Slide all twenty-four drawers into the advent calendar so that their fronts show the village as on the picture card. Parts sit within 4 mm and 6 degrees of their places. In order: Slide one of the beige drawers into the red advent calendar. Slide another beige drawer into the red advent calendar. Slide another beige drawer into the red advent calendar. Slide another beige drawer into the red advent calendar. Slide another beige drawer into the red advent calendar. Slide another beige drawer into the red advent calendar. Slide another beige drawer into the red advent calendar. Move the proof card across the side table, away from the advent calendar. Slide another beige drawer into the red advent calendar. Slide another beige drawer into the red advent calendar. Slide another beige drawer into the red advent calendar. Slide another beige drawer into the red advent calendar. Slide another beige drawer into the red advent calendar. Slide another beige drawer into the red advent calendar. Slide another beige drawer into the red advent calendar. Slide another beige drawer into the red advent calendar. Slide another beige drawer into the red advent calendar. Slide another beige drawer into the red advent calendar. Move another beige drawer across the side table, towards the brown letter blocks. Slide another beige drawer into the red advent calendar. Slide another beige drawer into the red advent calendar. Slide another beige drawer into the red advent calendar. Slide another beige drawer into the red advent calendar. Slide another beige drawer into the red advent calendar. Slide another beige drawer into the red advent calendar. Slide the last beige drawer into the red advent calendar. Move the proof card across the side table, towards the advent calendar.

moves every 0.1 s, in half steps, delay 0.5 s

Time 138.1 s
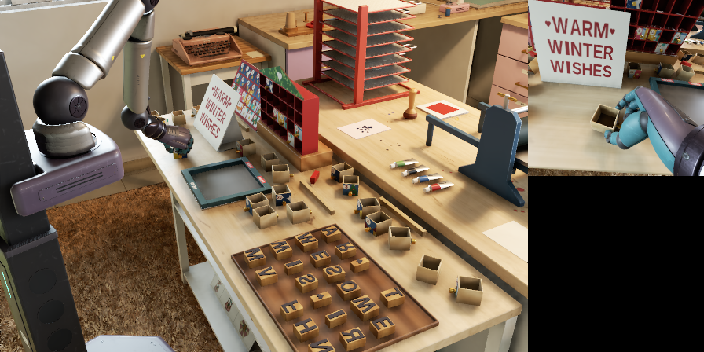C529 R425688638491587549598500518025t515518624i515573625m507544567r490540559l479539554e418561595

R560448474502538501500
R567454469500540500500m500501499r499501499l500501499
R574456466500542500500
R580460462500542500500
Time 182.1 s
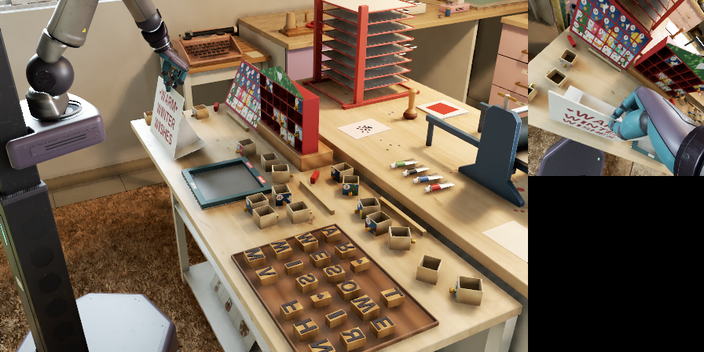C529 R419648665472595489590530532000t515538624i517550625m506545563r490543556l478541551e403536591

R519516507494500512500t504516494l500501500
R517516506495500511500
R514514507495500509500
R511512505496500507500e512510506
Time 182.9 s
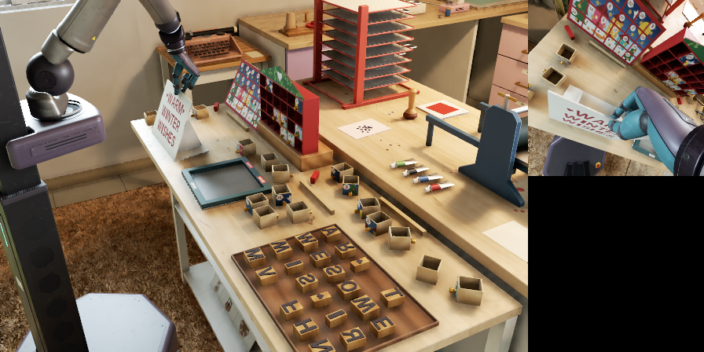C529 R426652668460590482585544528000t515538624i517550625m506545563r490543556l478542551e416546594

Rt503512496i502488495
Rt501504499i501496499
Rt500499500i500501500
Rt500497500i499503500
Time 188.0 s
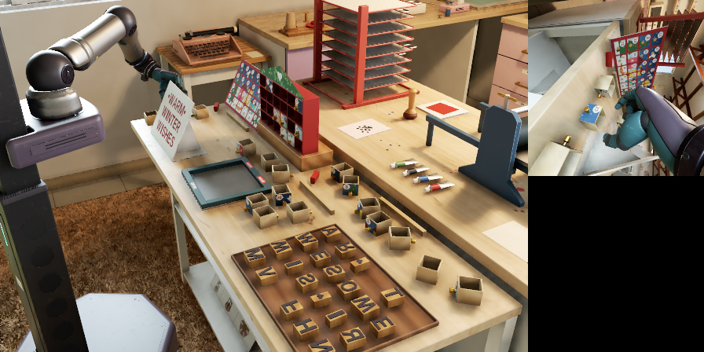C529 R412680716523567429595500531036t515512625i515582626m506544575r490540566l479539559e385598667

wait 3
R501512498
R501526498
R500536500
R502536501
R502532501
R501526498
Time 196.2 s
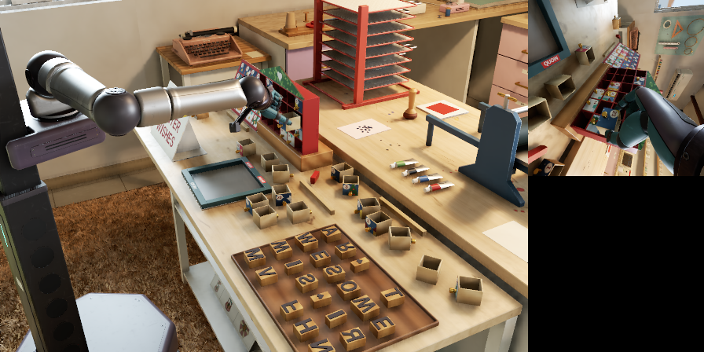C529 R508655613569565532458500591025t515519624i515572626m507545563r490543556l478542551e416611520

hold
hold
Rt502512498i501488497
hold
hold
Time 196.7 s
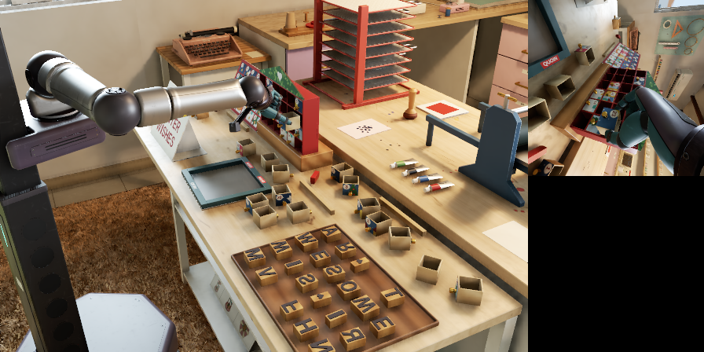C529 R508654613570564532458500591025t515519624i515572626m507545562r490543556l478542551e416612520

R499502502502502501500
R501502503
R503502504
R505500503
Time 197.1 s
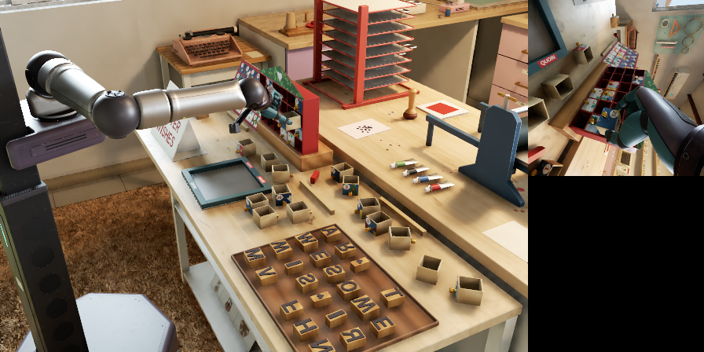C529 R508654614570563533459499591025t515519624i515571625m507545563r490543556l478542551e416613520

R507500504t500512499i502489498
R509500505
R512498506
R514498507
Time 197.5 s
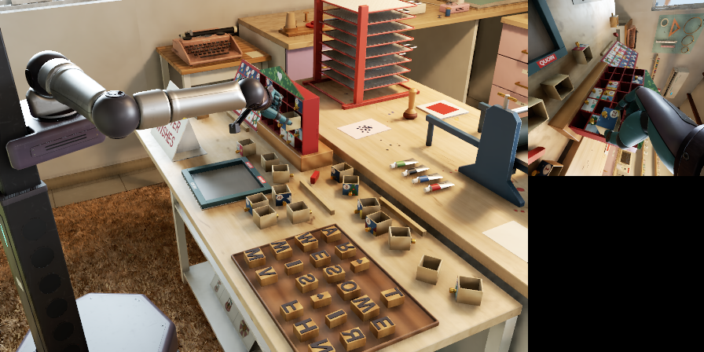C529 R508654614570564533459498591025t516519624i515571625m507545562r490543556l478542551e416613520

R515500510
R515500510
R517500511499500502500
R517500511
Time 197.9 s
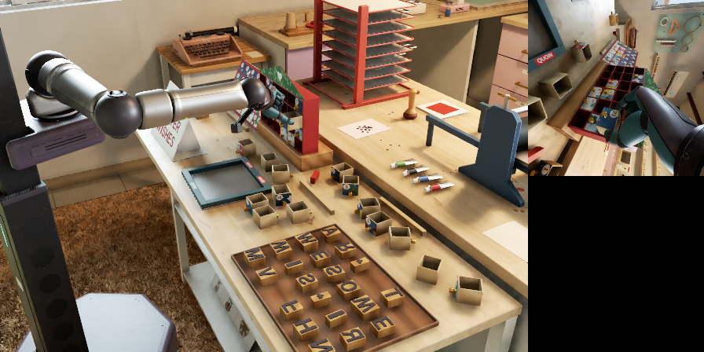C529 R510654614570564533459498591025t515519625i515572625m507545562r490543556l478542551e417613521

hold
hold
R499500502
hold
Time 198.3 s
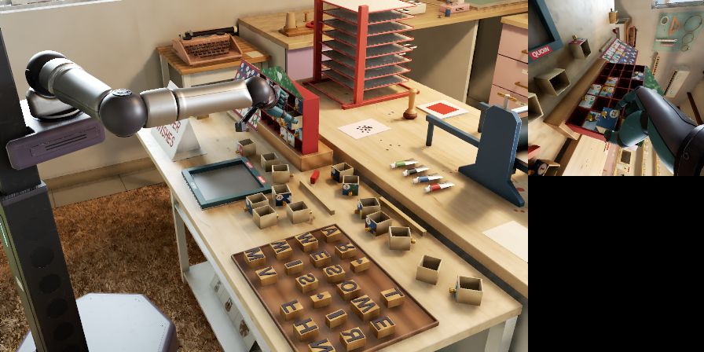C529 R513654616570564533459498591025t515519625i516572625m507545562r490543556l478542551e420613524

hold
Rt500506499i500494499
Rt500501500i500500501
Rt500498500i500502500
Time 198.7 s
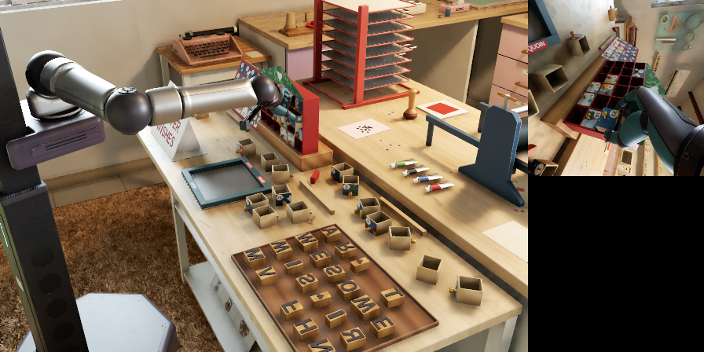C529 R515654617569564532459498591025t515519625i516572625m507545562r490543556l478542551e421613525

Rt500496500i500504500
Rt500493500i500508499m500499503r500499502l500499501
Rm500499507r501497503l501498505
Rt500498500i500504500m500499509r500498506l500499504
Rm500499507r500499504l501498504
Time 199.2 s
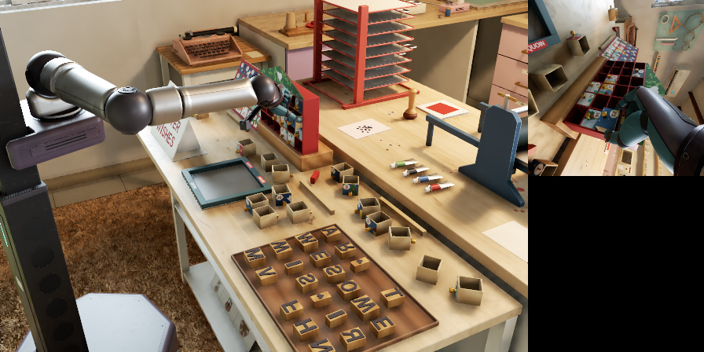C529 R515654617569564532459498591026t515518625i515573626m507545563r490543556l478542551e421613525

R493502496501500498500t500502500m500500505r500500503l500499505
R483504489503500495500r500500502
R474506485505500491500r500500502
R471508483504500488500m500500501r500500502
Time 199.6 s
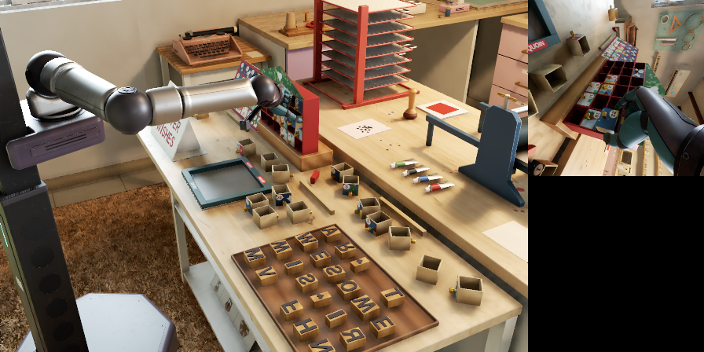C529 R515654617569564533459498591036t515512625i515580625m507544567r490541558l478540553e421613525

R475506487505500491500t500502500i500498500r500500503
R484504492t500506499i500493499m500500499r500500501l501500499
R490502497502500496500t500510500i500490500m500500501r500500502l501500501
Rt500512500i500488500
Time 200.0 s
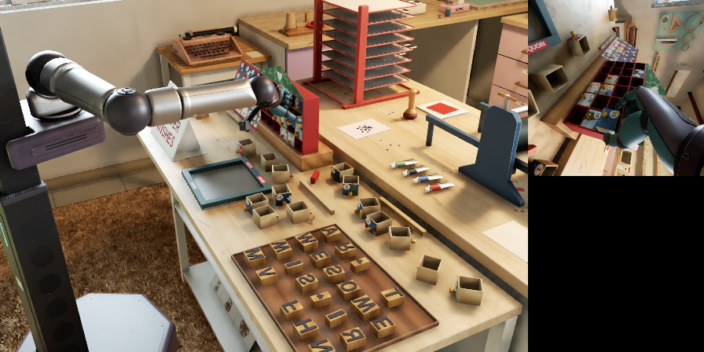C529 R514654616570563533459498591034t515513625i515580626m507544573r490540563l478539559e419614523

R501502503t500511500i500489500m500500501l500500501
R508500506t500509500i500495500
R514500507t500504500i500495500
R520500510t500500499i500499500
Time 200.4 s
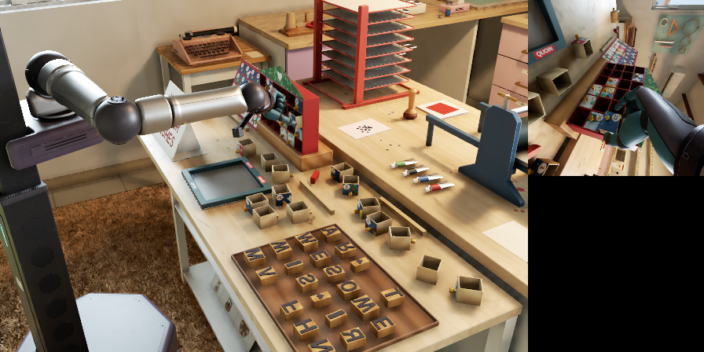C529 R510655614573559534459498591028t515516624i515576625m507544573r490540565l479539559e415617520

R521500511t500504499i500493499m500500499r500500499l500500499
R520500513t500499500i500499500r500500499
R515500510t500504499i500496499
R512500508t500507498i501493498m500500497r500500497l501501498
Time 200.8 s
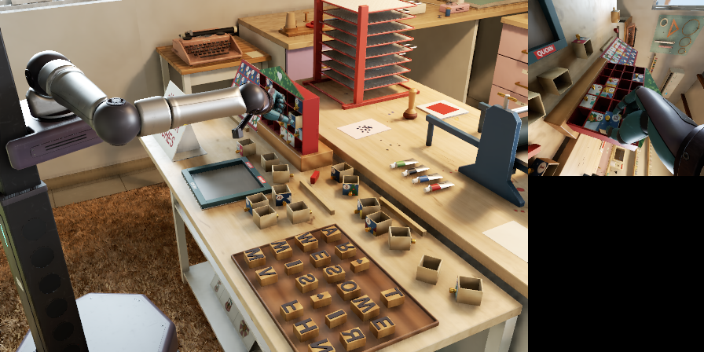C529 R511655615574558534459498591010t515529625i515565625m507543574r490540566l479539560e416617521

R506500505t501509498l501501497
Ri501494498m500500497r500500497
Rt500495502i499507502m500500502r500500502l500500502
Rr500500502l500500502
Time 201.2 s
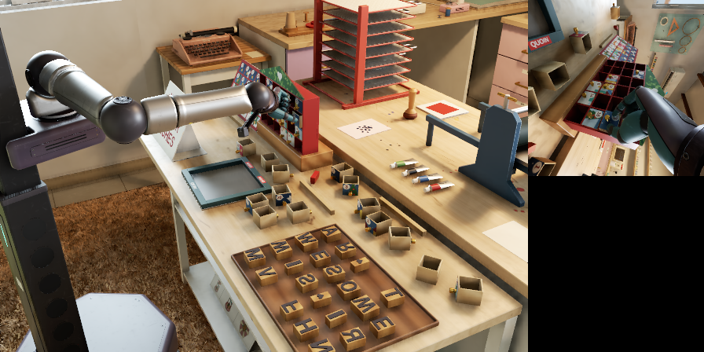C529 R515655616574558534459498591007t515531624i515561625m507543574r490540565l479539559e419617524

Rt499493502
Rt499495501i499505501m499500502r500500502l500500501
R497500501i499503501
R488498496m500500501
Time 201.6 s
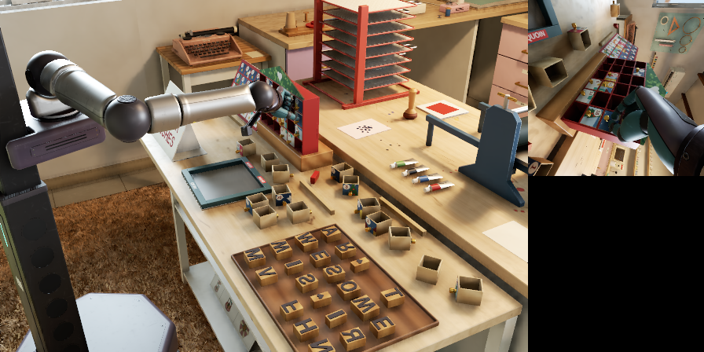C529 R516655617574558534459498591000t516539622i517554623m507543571r490540562l479540556e420617524

R478496491t499495500i499506500
R465492485t499498500
R454490484t500496500i500505500
R442494491499498502500t500493500i500507500e465478467
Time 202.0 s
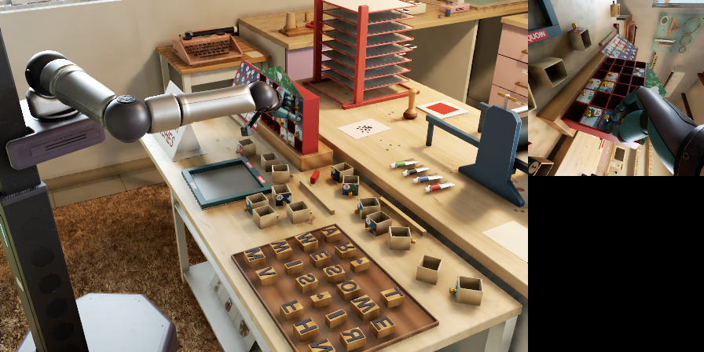C529 R516655617574558534459498591006t515531624i516561625m506543574r490540566l479540559e420617524

R431502503t500494500i500505500
R427514521496496503500t500490500i500510500
R425526538t500496500i500504500
R423538555496496503500t501491500i500509500
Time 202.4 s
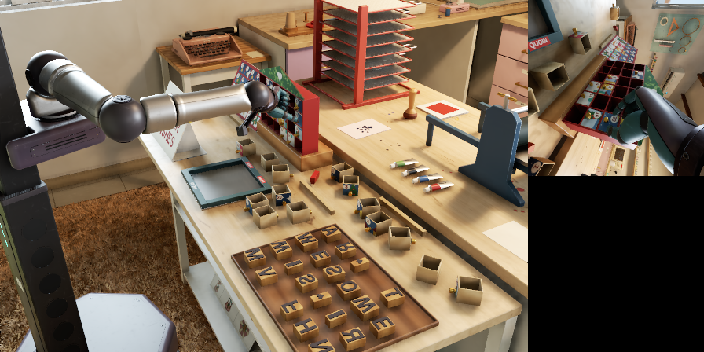C529 R512654615574558534459498591012t515528624i515566625m507544575r490540566l479540559e417616521

R421544563496496503500t501496500i500504500
R424546567498496504500t500493500i500507500
R426544566498496504500
R431542561498496504500
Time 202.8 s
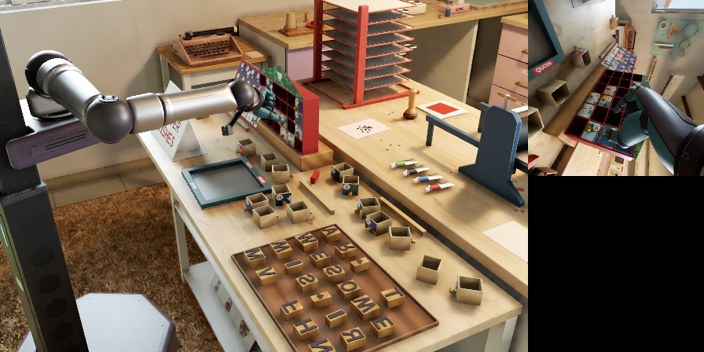C529 R500655618572560534458499591026t515518625i515575625m507544575r490540566l479540559e412613517

R433540556496496503500t500498500
R441544551497496501500
R447552547
R457570536499496502500
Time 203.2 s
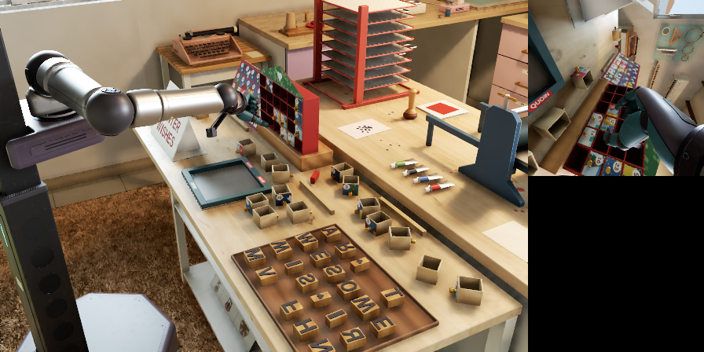C529 R487663629571562535456499590036t515512625i515582625m507544575r490540566l479540559e414609518

R468570528
R479568519
R487564512
R496558507
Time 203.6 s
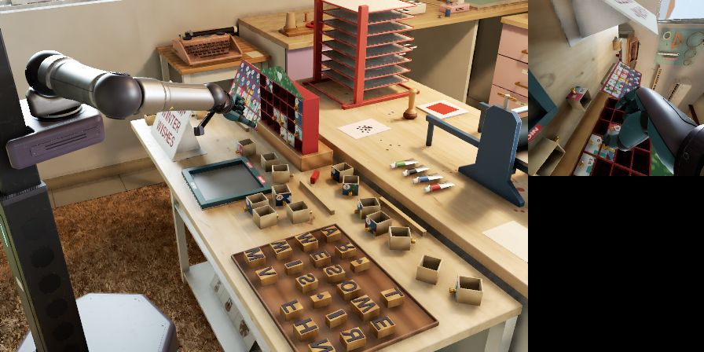C529 R477667638569563535455500589038t515510625i515583625m507544575r490540566l479540559e419602523

R498554504
R499542502
hold
hold
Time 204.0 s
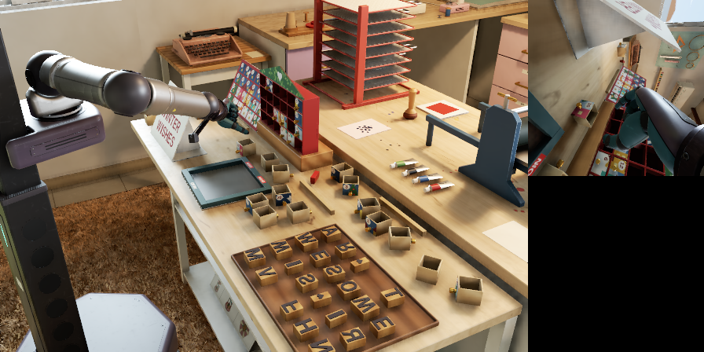C529 R474675642568563536453500588038t515510625i515583625m507544575r490540566l479540559e422604527

hold
R497534501
R497546501
R498558499
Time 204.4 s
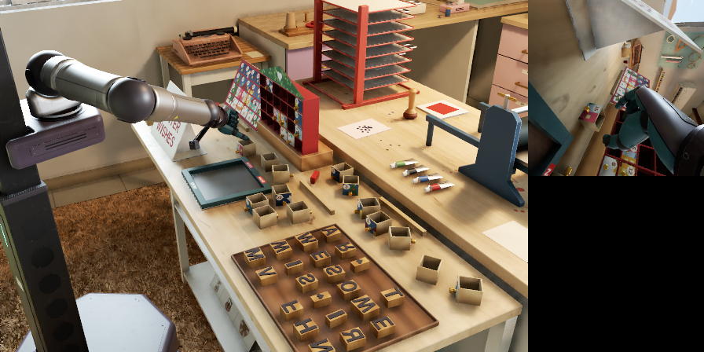C529 R474679642568563536453500588038t515510625i515583625m507544575r490540566l479540559e423608527

R500562500498500499500
R500560500
R499556502
R497548501
R497542501
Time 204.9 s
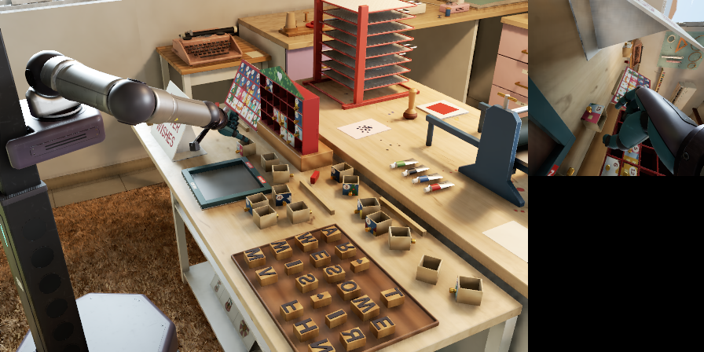C529 R474682642568563536453500588038t515510625i515583625m507544575r490540566l479540559e423611527

R497534501
hold
hold
hold
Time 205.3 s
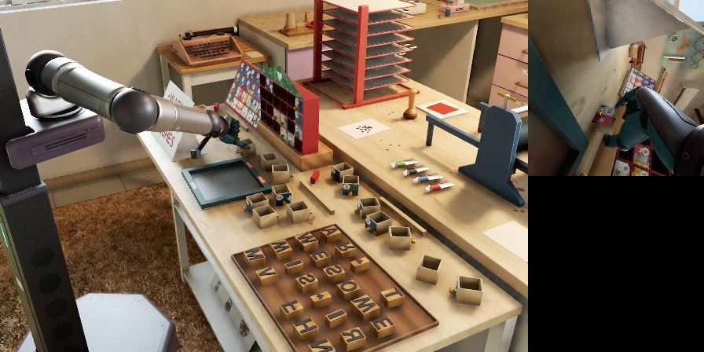C529 R474688642568564536453500588038t515510625i515583625m507544575r490540566l479540559e424616528

Rt500505500i500495500
hold
Ri500495500
Rt500504500i500495500
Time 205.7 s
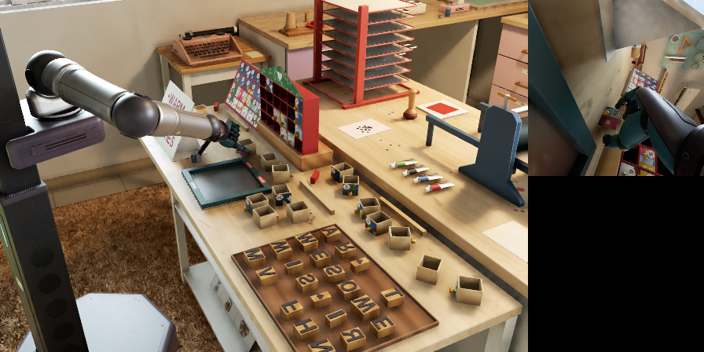C529 R474690643568564536453501588038t515510625i515583625m507544575r490540566l479540559e424617528

Ri500495500
Rt500504500i500495500
Rt500504500i500495500
Rt500500499i500499500
Rt500504499i500495499m500500499r500500499
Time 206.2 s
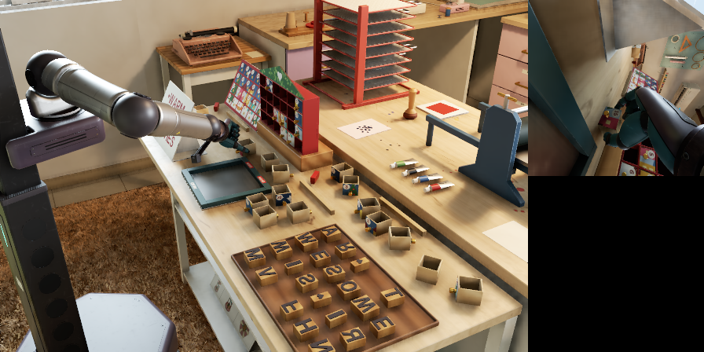C529 R474690643568564536453501588031t515515625i515578625m507544575r490540566l479540559e424617528

Rt501509498i501491498m500500497r500500497l500500498
Rt501512499i501488498
Rm500500497r500500497l501500497
Rt500512499m500500497r500500497
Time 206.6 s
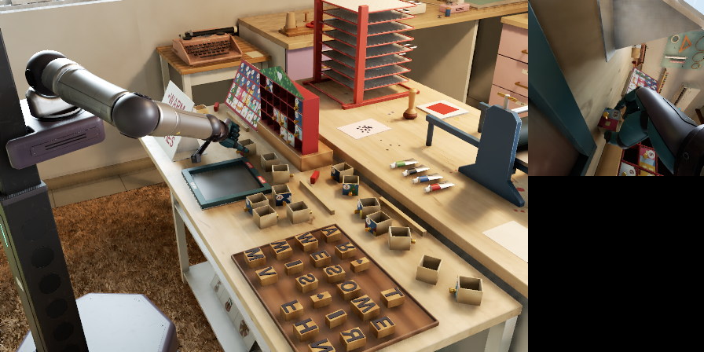C529 R474690643568564536453501588026t515517625i515574626m507544575r490540566l479540559e424617528

Rm500500497r500500497l501501498
Rm500500497r500500497l500500498
Ri502488498m500500497r500500497l500500498
hold
R498514499m500500497r500501497l500501498
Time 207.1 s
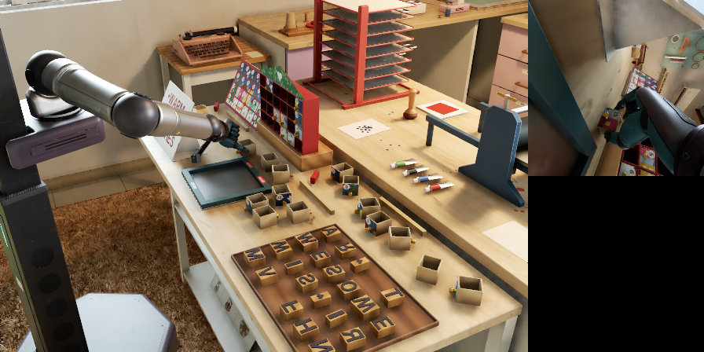C529 R474690643568564536453501588025t515518624i515572625m507544571r490540563l479540557e424617528

R498504499
R498490499m500500497l500501498
R497476501
R498460504500502500500t501512498m500501498r500501499
R498448508
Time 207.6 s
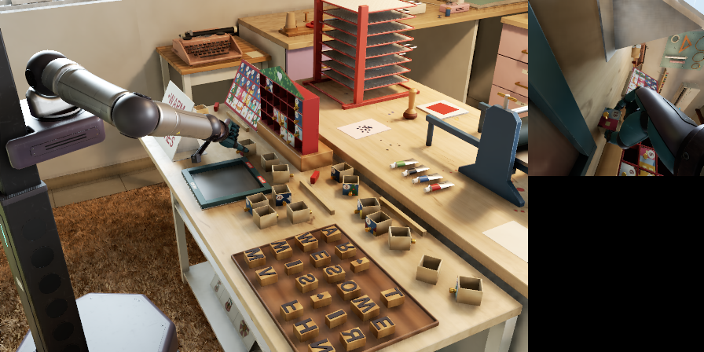C529 R474690643568564536453500588025t515518625i516572626m507544566r490540559l479540554e424617528

R499442520501502498500
R498444535504504497500r499501499l500501499
R503454547504506497500
R511466553502508496500
